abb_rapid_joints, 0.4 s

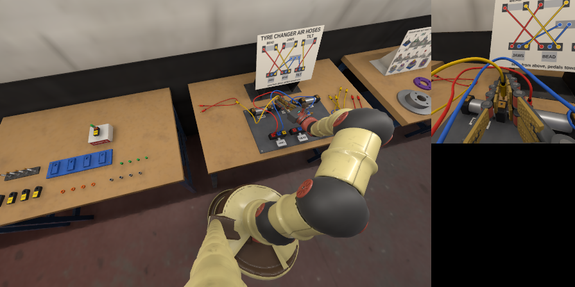R joints 28 15 64 70 104 67 30, 720 -80 149, 76 61 -22, 63 -78 1, 12. Torso joints 255. Base. Camera 37 199 865, 41 8 -91, 18 -98 0
MoveAbsJ [27.6,15.0,64.1,69.7,104.2,67.1,30.0], vmax, fine, tool0;
g_MoveTo 11.8;
Set_torso [255.4];
Set_base [0.0,0.0,0.0];

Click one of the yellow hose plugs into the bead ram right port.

MoveAbsJ [25.8,19.2,65.2,67.1,107.2,67.1,27.0], vmax, fine, tool0;
g_MoveTo 0.5;
Set_base [0.0,-0.1,0.0];
